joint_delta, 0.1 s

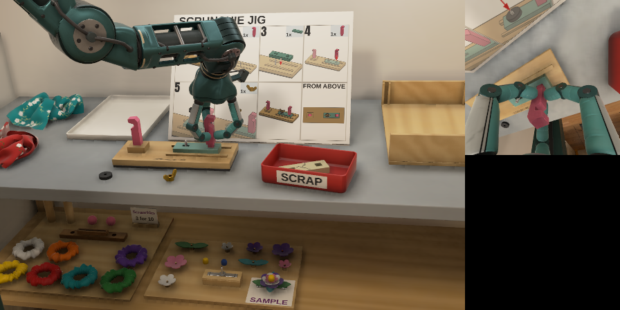R joints 44 29 56 42 -81 99, 464 -253 56, -2 9 -100, -83 -55 -4, 13, tips 0 -18 136, 10 6 136, -14 8 136. Torso joints 809. Camera -575 -635 541, 86 28 -43, 28 -96 -6

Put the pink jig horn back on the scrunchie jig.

R500502489501506494487t500504498i500500500m504497497
